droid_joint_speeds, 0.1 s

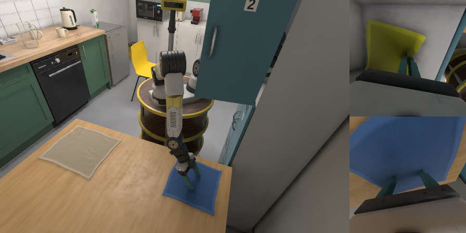R joints 10 50 -8 115 113 23 -160, 632 -191 20, 45 29 -85, -55 84 0, 76. L joints -7 4 -3 105 -31 57 148, 569 253 436, 31 27 -91, -67 -62 -41, 8. Camera 1045 -583 873, -68 39 -62, 44 90 8

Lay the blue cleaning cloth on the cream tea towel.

[-0.01, 0.00, -0.02, 0.04, 0.03, 0.03, -0.04, 0.40, 0.00, 0.00, 0.00, 0.00, 0.00, 0.00, 0.00, 0.96]
